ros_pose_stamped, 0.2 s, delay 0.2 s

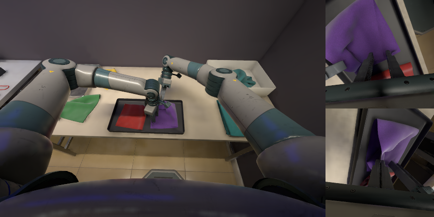R 598 32 60, -57 20 -80, -82 -19 54, 2. L 496 62 39, 1 0 -100, -94 34 -1, 36. Base. Camera 129 3 680, 56 2 -83, 3 -100 0
right_pose: {position: {x: 0.5980, y: 0.0317, z: 0.0601}, orientation: {x: 0.713, y: -0.625, z: -0.294, w: 0.121}}
right_gripper: {position: 0.0019}
left_pose: {position: {x: 0.4965, y: 0.0624, z: 0.0390}, orientation: {x: -0.576, y: 0.818, z: -0.003, w: 0.001}}
left_gripper: {position: 0.0359}
base: {forward: 0.0000, left: 0.0000, turn_left: 0.000}

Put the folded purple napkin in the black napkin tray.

right_gripper: {position: 0.0000}
left_pose: {position: {x: 0.4974, y: 0.0624, z: 0.0233}, orientation: {x: -0.576, y: 0.818, z: -0.004, w: 0.001}}
base: {forward: -0.0001, left: 0.0000, turn_left: 0.000}
